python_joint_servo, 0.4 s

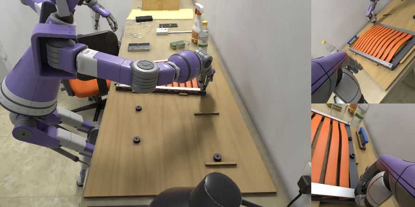R joints 110 39 -85 66 95 -48 -20, 672 -185 831, 0 1 -100, 76 65 1, 18, tips 15 29 124, 24 61 125, 7 63 125, -10 43 56. L joints 98 127 -62 135 123 -53 -30, 297 362 984, 0 1 -100, -83 56 0, 96, tips 15 12 123, 21 -106 124, 4 -106 125, -13 -107 122. Torso joints 349. Base. Camera 167 -1054 1479, 23 76 -61, 95 -31 -3
right.servo_j([1.913, 0.686, -1.477, 1.147, 1.649, -0.840, -0.343])
right.gripper.move(0.018)
right.move_thumb(0.015, 0.029, 0.124)
right.move_index(0.024, 0.061, 0.125)
right.move_middle(0.007, 0.063, 0.125)
right.move_ring(-0.010, 0.043, 0.056)
left.servo_j([1.710, 2.223, -1.086, 2.356, 2.151, -0.918, -0.529])
left.gripper.move(0.096)
left.move_thumb(0.015, 0.012, 0.123)
left.move_index(0.021, -0.106, 0.124)
left.move_middle(0.004, -0.106, 0.125)
left.move_ring(-0.013, -0.107, 0.122)
torso.move(0.349)
base.move(0.000, 0.000, 0.000)

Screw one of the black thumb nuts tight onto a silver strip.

right.servo_j([1.899, 0.708, -1.490, 1.368, 1.070, -0.903, 0.594])
right.gripper.move(0.003)
right.move_thumb(0.016, 0.050, 0.118)
right.move_index(0.022, 0.052, 0.121)
right.move_middle(0.006, 0.052, 0.120)
left.servo_j([1.711, 2.223, -1.082, 2.354, 2.153, -0.920, -0.527])
torso.move(0.348)
